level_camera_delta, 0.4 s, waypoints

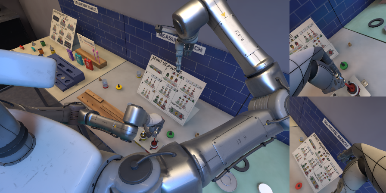R 146 392 589, 0 100 0, 35 0 93, 104, tips 9 -10 133, 25 112 135, 7 113 135, -11 113 131. L 60 740 462, 2 100 -5, -77 -2 -63, 1, tips 16 -38 135, 17 -62 136, 7 -47 77, -11 -44 68. Base. Camera 892, 0 72 70, 100 -1 0

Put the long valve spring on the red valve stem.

R499500501500500500500t500500500 L499506501500500499499t501496499i501504499m500500500r500500500 B500500500
